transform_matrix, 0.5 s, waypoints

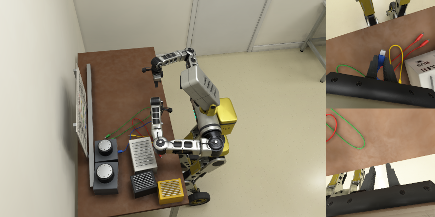R 286 -393 190, -1 0 -100, 2 -100 0, 27. L 304 -113 126, -13 6 -99, 47 88 0, 14. Base. Camera 508 894 1704, -13 -57 -81, -99 16 5
right matrix: 1.000 0.020 -0.006 0.286 0.020 -1.000 0.001 -0.393 -0.006 -0.001 -1.000 0.190; gripper: 0.027
left matrix: -0.871 0.474 -0.128 0.304 0.469 0.881 0.065 -0.113 0.144 -0.004 -0.990 0.126; gripper: 0.014
base: 0.000 0.000 0.000

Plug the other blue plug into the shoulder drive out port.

left matrix: -0.476 0.877 -0.071 0.420 0.868 0.481 0.125 -0.080 0.144 -0.003 -0.990 0.174; gripper: 0.000
